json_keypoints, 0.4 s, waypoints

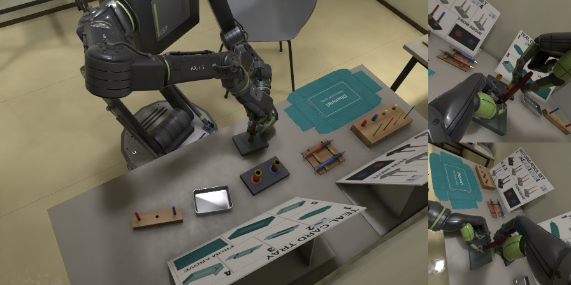R 482 -81 879, 0 0 -100, 94 34 0, 4, tips 15 36 124, 24 57 125, 6 54 125, -10 43 56, -22 42 51. L 484 -77 807, 1 -95 -31, -100 0 0, 1, tips 15 -34 124, 16 -56 126, 6 -44 66, -10 -41 59, -21 -41 53. Base. Camera 714 -633 1640, -31 45 -84, 80 60 3
{"right": {"points": [481.9, -81.0, 999.3, 470.5, -85.3, 879.3, 493.5, -76.9, 879.3], "thumb": [15.2, 35.9, 124.1], "index": [23.6, 57.1, 125.3], "middle": [5.8, 53.8, 125.4], "ring": [-10.3, 42.6, 56.0], "little": [-22.1, 42.0, 50.7]}, "left": {"points": [483.7, 37.3, 844.7, 474.0, -76.7, 807.0, 494.8, -76.6, 807.1], "thumb": [15.3, -33.9, 124.4], "index": [16.4, -55.7, 125.6], "middle": [6.3, -43.8, 66.5], "ring": [-9.7, -41.0, 59.5], "little": [-21.3, -41.0, 53.3]}, "base": [0.0, 0.0, 0.000]}

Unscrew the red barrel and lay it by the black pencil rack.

{"right": {"points": [480.8, -80.6, 1001.4, 471.7, -84.0, 881.4, 490.5, -77.2, 881.4], "thumb": [15.4, 45.4, 121.3], "index": [22.9, 51.2, 123.2], "middle": [5.7, 50.9, 124.2], "ring": [-10.7, 42.1, 55.8], "little": [-21.6, 42.0, 50.6]}, "left": {"points": [483.6, 37.2, 844.8, 474.1, -76.8, 807.2, 494.4, -76.8, 807.3], "thumb": [15.7, -39.5, 123.0], "index": [17.1, -50.2, 123.5], "middle": [6.2, -43.7, 66.8], "ring": [-9.8, -40.6, 59.5], "little": [-20.7, -40.4, 53.0]}}
